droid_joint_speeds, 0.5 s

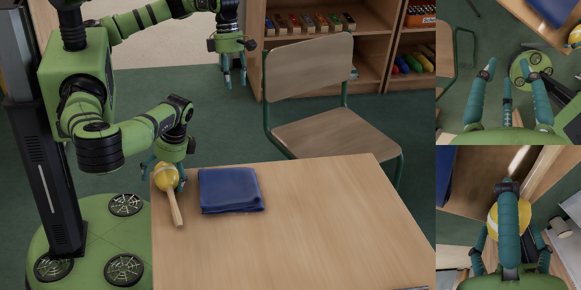R joints -30 109 29 142 109 -80 79, 263 -267 24, -19 3 -98, -36 -93 4, 102. L joints 104 16 -78 84 -75 87 42, 481 -50 182, 6 -34 -94, -51 -82 26, 46. Torso joints 472. Camera 278 -1255 874, 10 79 -60, 99 -13 0

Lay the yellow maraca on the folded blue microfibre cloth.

[0.00, -0.02, -0.01, 0.00, -0.01, 0.00, -0.01, 0.51, 0.00, 0.00, 0.00, 0.00, 0.00, 0.00, 0.00, 0.54, 0.000]
